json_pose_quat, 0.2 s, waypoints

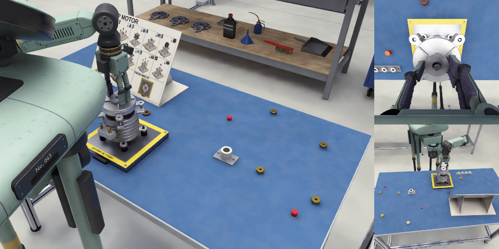R 524 -9 195, 0 0 -100, -30 -95 0, 50. Base. Camera -305 -509 796, 76 25 -61, 31 -95 0
{"arm": {"position": [0.524, -0.009, 0.195], "rotation": [0.001, -0.988, 0.151, -0.001], "gripper": 0.050}, "base": [0.000, 0.000, 0.000]}

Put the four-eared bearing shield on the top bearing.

{"arm": {"position": [0.524, -0.009, 0.185], "rotation": [0.001, -0.988, 0.151, -0.002], "gripper": 0.040}}
